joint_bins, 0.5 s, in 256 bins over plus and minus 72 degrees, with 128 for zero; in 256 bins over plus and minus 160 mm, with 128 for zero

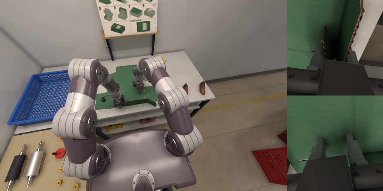R joints -13 53 17 72 0 38 -77, 530 -81 15, 0 0 -100, 100 -1 0, 44. L joints -15 37 22 102 0 20 -76, 415 91 26, -1 0 -100, -100 2 1, 34. Torso joints 687. Base. Head -11 57. Camera 8 -14 750, 53 -11 -84, -20 -98 0

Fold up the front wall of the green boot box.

128 128 128 128 128 128 128 118 131 128 128 128 128 128 125 189 128 128 128 128 128 128
